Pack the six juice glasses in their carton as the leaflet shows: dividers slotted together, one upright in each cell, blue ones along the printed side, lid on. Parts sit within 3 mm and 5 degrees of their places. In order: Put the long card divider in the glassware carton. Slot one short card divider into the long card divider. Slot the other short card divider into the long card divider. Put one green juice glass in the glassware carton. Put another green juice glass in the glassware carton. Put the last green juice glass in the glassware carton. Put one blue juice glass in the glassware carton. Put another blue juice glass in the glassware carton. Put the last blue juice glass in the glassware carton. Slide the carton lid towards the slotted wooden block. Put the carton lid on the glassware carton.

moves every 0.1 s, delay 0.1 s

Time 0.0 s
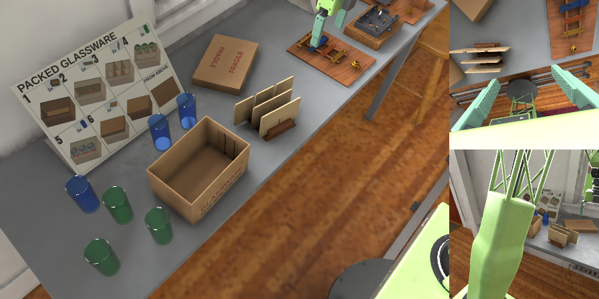C556 R572663458500600500570500572104e614531375

hold
B500500506
B500500521
B500500538
B500500546
B500500542
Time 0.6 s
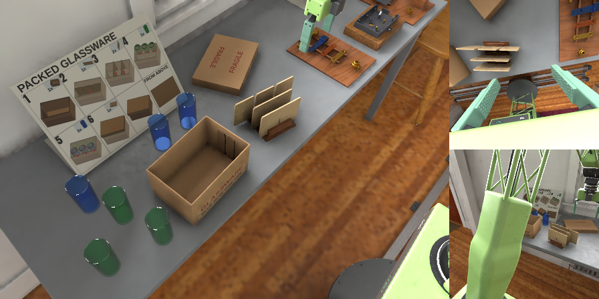C556 R563663453500600500565500576104e610531372

B500500526
hold
hold
hold
hold
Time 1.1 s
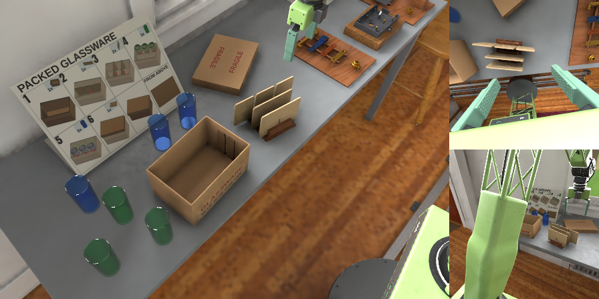C556 R551663445500600500559500581104e605531368

hold
R499502500500498500500
R497505499500495500460
R494509499500490500460
R492513498500485500460
R490516498500482500460
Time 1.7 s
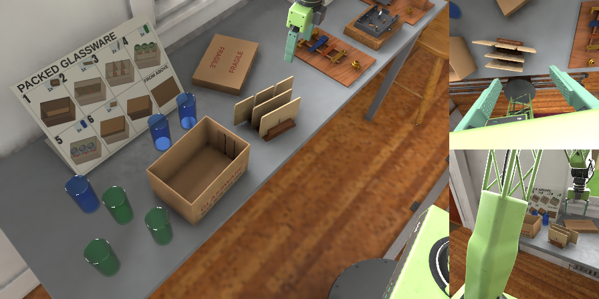C556 R550664445500600500555500584095e603532369

R489517498500481500460
R489517498500481500467
R489517498500481500500
R489518497500481500500
R489518497500480500500
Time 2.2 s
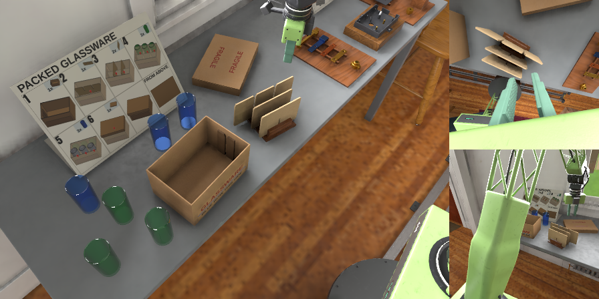C556 R544673444500600500520500598028e597535374

R489517498500480500500
R489517498500481500500
R489517498500481501500
R489517497500480501500
R489518497500480500500
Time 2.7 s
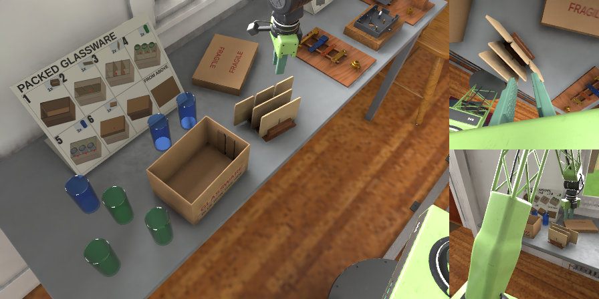C556 R538683442500600500484500599028e591539378

R489518498500481500500
R490515498500482500500
R491514498500484500500
R493511498500488500500
R496506499500493500500
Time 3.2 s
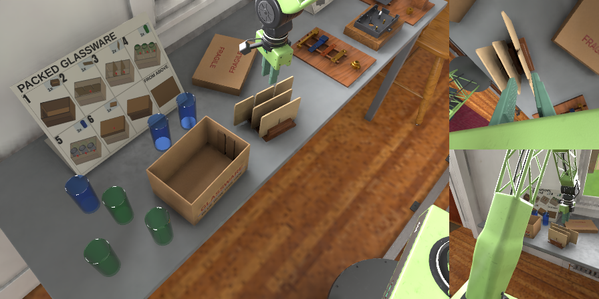C556 R533692441500600500451500587028e584544382

R498502500
hold
hold
hold
hold
R501504500
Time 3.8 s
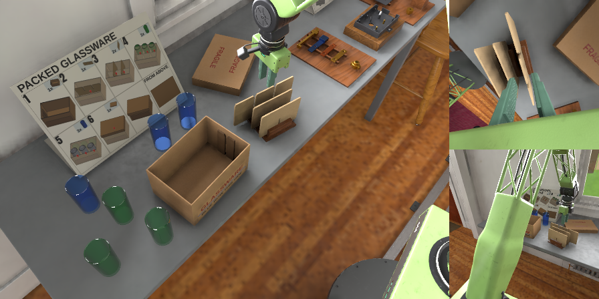C556 R531693441500600500446500584028e583545382

R501509499500499500500
R500517500
R500522500
R501523500500500501500
R501520500
